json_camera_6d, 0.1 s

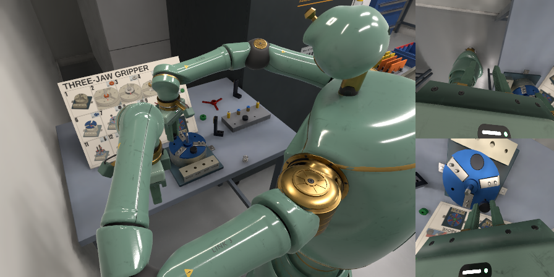R -117 -11 876, 0 74 67, -46 60 -66, 23. L -128 129 630, 0 75 66, -38 -61 70, 38. Base. Camera 685, 0 -75 -67
{"right": {"position": [-0.117, -0.011, 0.876], "rotation": [0.887, 0.309, -0.344, -0.462, 0.595, -0.657], "gripper": 0.023}, "left": {"position": [-0.128, 0.129, 0.630], "rotation": [-0.927, 0.250, -0.279, -0.375, -0.610, 0.698], "gripper": 0.038}, "base": [0.000, 0.000, 0.000]}

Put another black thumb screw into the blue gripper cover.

{"right": {"position": [-0.118, -0.010, 0.877], "rotation": [0.886, 0.309, -0.345, -0.463, 0.595, -0.657], "gripper": 0.000}, "left": {"position": [-0.128, 0.128, 0.630], "rotation": [-0.927, 0.250, -0.280, -0.375, -0.610, 0.698], "gripper": 0.038}, "base": [0.000, 0.000, 0.000]}
